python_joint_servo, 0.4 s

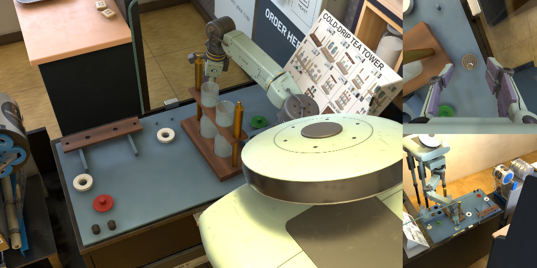R joints 57 98 -81 65 -80 96 -47, 819 -235 90, 8 11 -99, 84 -55 0, 63. Torso joints 620. Base. Camera -127 382 1111, 57 -35 -74, -53 -85 0
arm.servo_j([1.002, 1.719, -1.412, 1.134, -1.401, 1.681, -0.827])
arm.gripper.move(0.063)
torso.move(0.620)
base.move(0.000, 0.000, 0.000)

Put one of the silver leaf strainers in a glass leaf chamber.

arm.servo_j([1.008, 1.701, -1.422, 1.149, -1.411, 1.663, -0.823])
arm.gripper.move(0.038)
